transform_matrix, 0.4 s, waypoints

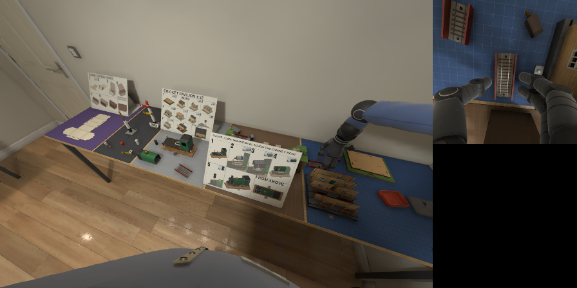R 751 -496 44, 0 0 -100, -100 7 0, 54, tips 0 -38 176, 15 38 177, -15 38 177. Base. Camera 135 8 749, 66 14 -73, 20 -98 -1
matrix: -0.068 -0.998 0.000 0.751 -0.998 0.068 -0.002 -0.496 0.002 0.000 -1.000 0.044; gripper: 0.054; thumb: 0.000 -0.038 0.176; index: 0.015 0.038 0.177; middle: -0.015 0.038 0.177
base: 0.000 0.000 0.000

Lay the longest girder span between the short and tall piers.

matrix: -0.060 -0.998 0.007 0.751 -0.998 0.060 0.000 -0.496 0.000 -0.007 -1.000 0.020; gripper: 0.050; thumb: 0.000 -0.037 0.176; index: 0.015 0.035 0.178; middle: -0.015 0.035 0.178
